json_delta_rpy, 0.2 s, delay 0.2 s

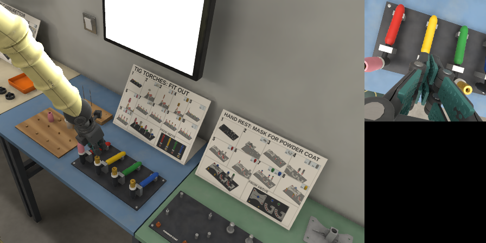R 579 -338 151, 31 0 -95, 0 -100 0, 2. Base. Camera 21 -1010 1026, 66 39 -64, 57 -81 10

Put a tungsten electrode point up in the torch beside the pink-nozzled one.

{"arm": {"position": {"x": 0.0, "y": 0.0, "z": -2.1}, "grip": 0.00}}
